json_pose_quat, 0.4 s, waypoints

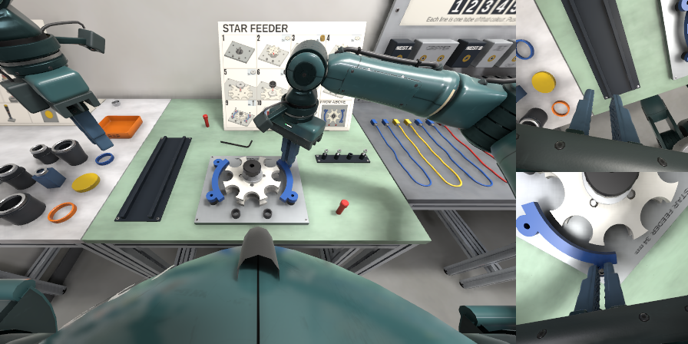R 434 -75 55, 1 2 -100, 69 72 2, 8. L 372 291 161, -1 -1 -100, -57 -82 1, 22. Base. Head 0 49. Camera 107 0 372, 66 0 -75, 0 -100 0
{"right": {"position": [0.434, -0.075, 0.055], "rotation": [0.002, 0.371, 0.929, 0.010], "gripper": 0.008}, "left": {"position": [0.372, 0.291, 0.161], "rotation": [0.004, 0.954, -0.298, -0.003], "gripper": 0.022}, "base": [0.000, 0.000, 0.000], "head": [0.001, 0.850]}

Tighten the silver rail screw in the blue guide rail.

{"right": {"position": [0.435, -0.076, 0.054], "rotation": [0.000, 0.751, 0.660, 0.013], "gripper": 0.000}, "left": {"position": [0.373, 0.290, 0.161]}, "head": [-0.001, 0.848]}
